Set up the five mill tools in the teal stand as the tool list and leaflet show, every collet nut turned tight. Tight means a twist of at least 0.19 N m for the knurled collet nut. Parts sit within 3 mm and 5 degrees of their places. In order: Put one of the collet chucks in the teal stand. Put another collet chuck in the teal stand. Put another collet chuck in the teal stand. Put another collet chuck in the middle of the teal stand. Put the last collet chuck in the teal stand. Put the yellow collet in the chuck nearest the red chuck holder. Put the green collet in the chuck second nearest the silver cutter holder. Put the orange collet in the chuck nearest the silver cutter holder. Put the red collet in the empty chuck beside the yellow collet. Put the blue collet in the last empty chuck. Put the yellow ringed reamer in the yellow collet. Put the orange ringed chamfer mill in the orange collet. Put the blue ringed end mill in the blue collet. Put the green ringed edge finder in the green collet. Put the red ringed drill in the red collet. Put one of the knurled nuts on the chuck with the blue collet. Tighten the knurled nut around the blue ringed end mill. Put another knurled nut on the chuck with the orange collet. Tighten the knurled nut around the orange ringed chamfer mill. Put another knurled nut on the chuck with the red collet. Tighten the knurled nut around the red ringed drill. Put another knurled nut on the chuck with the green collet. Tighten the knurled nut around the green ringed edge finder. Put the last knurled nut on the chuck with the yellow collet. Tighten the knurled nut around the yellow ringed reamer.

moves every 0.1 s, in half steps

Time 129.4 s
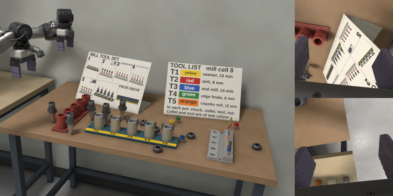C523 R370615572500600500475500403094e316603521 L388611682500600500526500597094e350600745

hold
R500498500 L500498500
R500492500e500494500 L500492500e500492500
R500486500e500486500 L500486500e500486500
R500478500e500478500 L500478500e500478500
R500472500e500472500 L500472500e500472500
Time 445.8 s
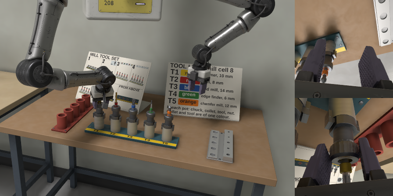C523 R450654588486592537407500464042e399593515 L564630590500600500571500430050e622529603

R493500499502614499490
R495498498500614500514e375478575
R495498498501576502508
R499498498501526502500
R502498499501464502500
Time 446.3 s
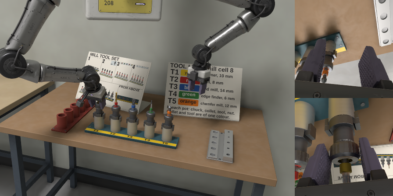C523 R448654587515591538406501535048e375589528 L563631590500600500571500430050e622529603

R507500501500414500500e596518435
R511500499500386500500
R506500499498384501484e643516436
R501500502499422503500
R502500499501472502500
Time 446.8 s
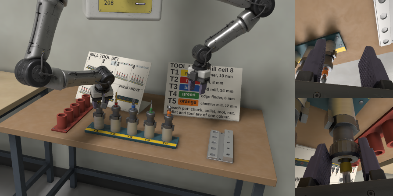C523 R450654588483592536410501456042e403593513 L563631590500600500571500430050e622529602

R499500498501536502500
R496500497500586500500e395490538
R495500498500614500490
R495500498500614500514e375478575
R495500498500576500509
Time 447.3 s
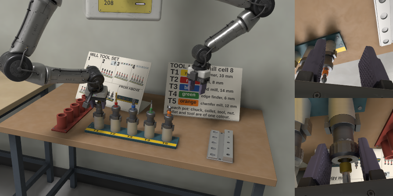C523 R449654587510591539403501523041e379590525 L563631590500600500571500430050e622529603

R499500498500526500500
R503500498499464503500
R506500499498412501500e596520435
R509500500500384500500
R507500501501384502484e642516434
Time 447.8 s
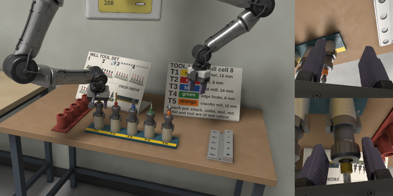C523 R450654587495592540401501486050e391592518 L563631590500600500571500430050e622529603

R501500502501422502500
R502500499500472500500
R499500498500536500500
R497500499500586500500e397490537
R496500500500614500500
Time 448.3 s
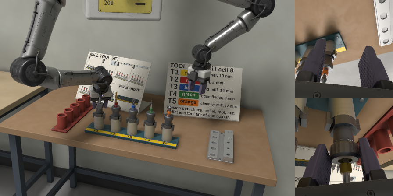C523 R449654587489591539404500472042e393592517 L563631590500600500571500430050e622529603

R495500498500614500514e375478575
R496500500500576500508
R499500498500524500500
R502500499501462502500
R506500499500414500500e596518435
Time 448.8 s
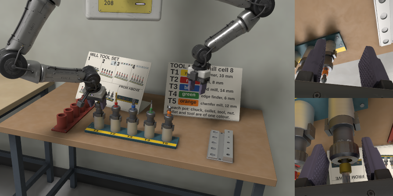C523 R448654587514591538405501532050e378589525 L563631590500600500571500430050e622529603

R509500500500386500500
R507500501498384501484e643516436
R501498502499420503500
R502498499501472502500
R497500499501536502500
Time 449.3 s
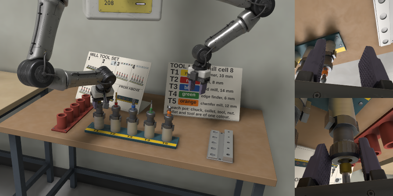C523 R450654587482592536411500454043e403593513 L564631590500600500571500430050e622529602

R496500500500586500500e395490538
R493500499500612500500
R495500498500612500514e375478575
R495498498500576500508
R497498499500534500500
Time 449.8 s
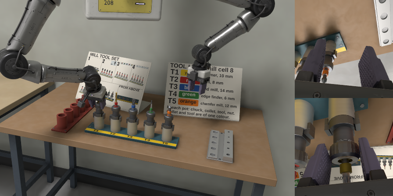C523 R448654587515591538406501534042e376589527 L563631590500600500571500430050e622529602

hold
R500500500501502502500
hold
hold
hold
